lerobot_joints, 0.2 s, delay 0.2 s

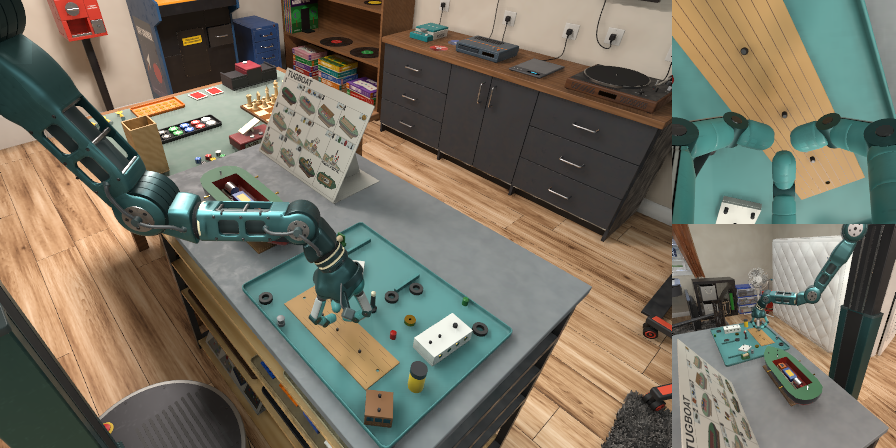R joints 44 21 69 -14 -53 -158, 412 -353 892, 0 1 -100, -48 88 1, 15, tips 0 -17 136, 13 7 136, -13 7 136. Torso joints 827. Base. Camera 36 -767 1586, 52 58 -63, 74 -67 0
{"j1.pos": 44.3, "j2.pos": 21.2, "j3.pos": 69.2, "j4.pos": -13.6, "j5.pos": -52.9, "j6.pos": -158.3, "grip.pos": 10, "thumb_x.pos": 0.0, "thumb_y.pos": -17.3, "thumb_z.pos": 136.1, "index_x.pos": 12.7, "index_y.pos": 7.3, "index_z.pos": 135.9, "middle_x.pos": -13.0, "middle_y.pos": 7.5, "middle_z.pos": 135.8, "t1.pos": 827.5, "forward.pos": 0.0, "left.pos": 0.0, "turn_left.pos": 0.0}

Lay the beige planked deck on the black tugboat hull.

{"j1.pos": 44.0, "j2.pos": 21.3, "j3.pos": 66.7, "j4.pos": -15.1, "j5.pos": -50.4, "j6.pos": -155.9, "grip.pos": 10, "thumb_x.pos": 0.0, "thumb_y.pos": -16.0, "thumb_z.pos": 136.6, "index_x.pos": 13.3, "index_y.pos": 8.2, "index_z.pos": 136.3, "middle_x.pos": -13.5, "middle_y.pos": 8.4, "middle_z.pos": 136.3, "t1.pos": 827.5, "forward.pos": 0.0, "left.pos": 0.0, "turn_left.pos": 0.0}
